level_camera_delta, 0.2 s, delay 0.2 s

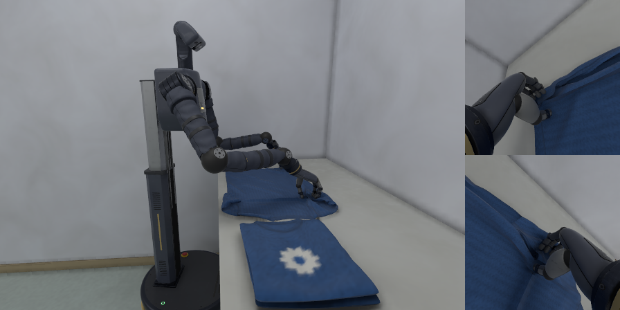R 325 422 998, 10 99 1, 99 -10 11, 35, tips 15 21 124, 21 72 125, 4 71 125, -13 70 122, -28 73 109. L 320 421 1445, 10 99 2, -97 11 -20, 37, tips 15 -21 124, 21 -73 125, 4 -72 125, -13 -72 122, -28 -71 110. Base. Camera 447, 0 23 97, 100 2 0

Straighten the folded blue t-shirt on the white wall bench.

R500499500500500500501t500500500i500501500m500502500r500503499l500502500 L500499500500500500501t501500500i500500500m500500500r500499500l501496499 B500500500
